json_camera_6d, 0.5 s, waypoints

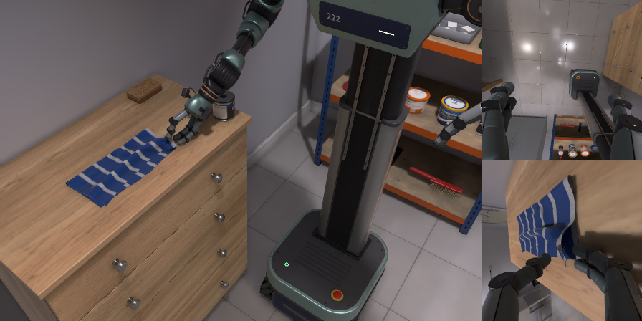R -196 -71 1271, -64 75 16, 43 17 89, 31, tips 0 -24 145, 12 23 147, -12 25 147. L 402 -6 697, 1 73 69, -80 -41 45, 126, tips 0 75 145, 12 -74 147, -12 -74 147. Camera 854, -1 -73 -68
{"right": {"position": [-0.196, -0.071, 1.271], "rotation": [-0.640, -0.635, 0.433, 0.428, 0.174, 0.887], "gripper": 0.031, "thumb": [0.000, -0.024, 0.145], "index": [0.012, 0.023, 0.147], "middle": [-0.012, 0.025, 0.147]}, "left": {"position": [0.402, -0.006, 0.697], "rotation": [-0.604, 0.552, -0.574, -0.797, -0.407, 0.447], "gripper": 0.126, "thumb": [0.000, 0.075, 0.145], "index": [0.012, -0.074, 0.147], "middle": [-0.012, -0.074, 0.147]}}

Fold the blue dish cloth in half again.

{"right": {"position": [-0.163, -0.161, 1.216], "rotation": [-0.640, -0.636, 0.432, 0.426, 0.175, 0.888], "gripper": 0.030, "thumb": [0.000, -0.024, 0.145], "index": [0.012, 0.023, 0.147], "middle": [-0.012, 0.023, 0.146]}, "left": {"position": [0.401, -0.007, 0.697], "rotation": [-0.604, 0.551, -0.575, -0.797, -0.407, 0.447], "gripper": 0.126, "thumb": [0.000, 0.075, 0.145], "index": [0.012, -0.074, 0.147], "middle": [-0.012, -0.074, 0.147]}}
